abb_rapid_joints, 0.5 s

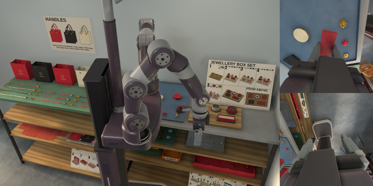R joints -15 2 26 122 0 31 15, 328 -118 251, 0 0 -100, 0 -100 0, 94. L joints 96 28 39 123 1 -10 -132, 35 412 82, 0 0 -100, -58 -82 0, 39. Torso joints 784. Base. Camera 245 -1033 1122, -15 81 -57, 99 15 -6
T_ROB_R: MoveAbsJ [-14.7,2.1,25.6,121.7,-0.1,30.6,14.8], vmax, fine, tool0;
T_ROB_R: g_MoveTo 94.0;
T_ROB_L: MoveAbsJ [96.0,28.0,38.5,123.1,1.2,-9.8,-132.3], vmax, fine, tool0;
T_ROB_L: g_MoveTo 38.8;
Set_torso [783.6];
Set_base [0.0,0.0,0.0];

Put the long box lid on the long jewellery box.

T_ROB_R: MoveAbsJ [-14.7,1.8,26.1,121.4,0.0,30.7,14.7], vmax, fine, tool0;
T_ROB_L: MoveAbsJ [67.1,25.3,39.1,126.3,-0.2,-10.6,-96.4], vmax, fine, tool0;
T_ROB_L: g_MoveTo 33.2;
